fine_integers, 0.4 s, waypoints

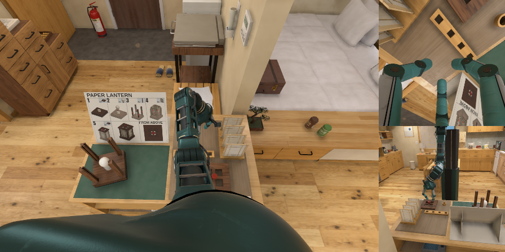R 566 171 206, 0 0 -100, -62 78 0, 38, tips 0 -27 153, 24 14 152, -24 14 152. Base. Camera 95 28 946, 52 22 -83, 39 -92 0
56554,17106,20634,10312,-29666,-18,3832,0,-2744,15259,2357,1361,15209,-2401,1386,15231,0,0,0

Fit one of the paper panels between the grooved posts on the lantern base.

56669,16132,20906,10192,-29701,-14,3315,0,-2344,15259,2057,1161,15209,-2101,1186,15231,19,0,1
